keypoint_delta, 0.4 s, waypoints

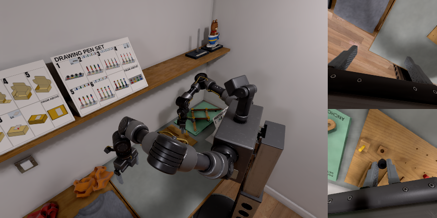R 114 1077 1140, 0 100 0, -12 0 -99, 20. L -198 771 545, 0 100 0, 49 0 87, 110. Base. Camera 1201, -2 59 80, 100 4 0

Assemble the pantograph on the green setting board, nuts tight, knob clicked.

R608504612500499481500499520 L501499500499501500499500500 B500500500
